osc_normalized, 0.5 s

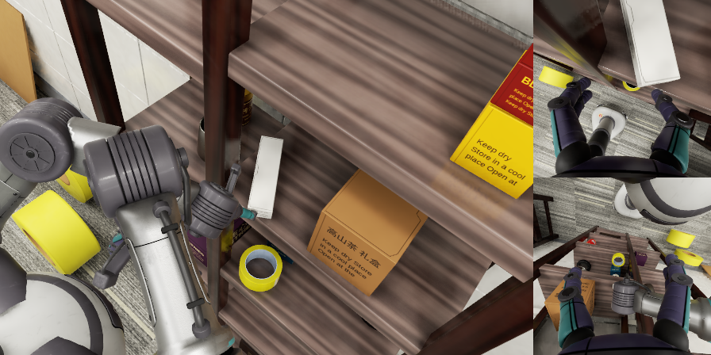R 173 -88 242, 0 0 -100, -31 95 0, 83, tips 0 -50 96, 8 49 97, -8 49 97. L 381 -19 34, 54 20 -81, 31 -95 -3, 63, tips 0 37 96, 8 -37 97, -8 -37 97. Camera 67 -277 705, 49 31 -82, 65 -75 10

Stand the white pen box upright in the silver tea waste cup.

[0.000, 0.000, 0.000, 0.000, 0.000, 0.000, -1.00, 0.000, 0.000, 0.000, 0.000, 0.000, 0.000, 0.000, 0.000, 0.000, 0.207, -0.147, 0.084, -0.258, 0.073, 0.331, -0.51, 0.000, 0.000, 0.000, 0.000, 0.000, 0.000, 0.000, 0.000, 0.000]
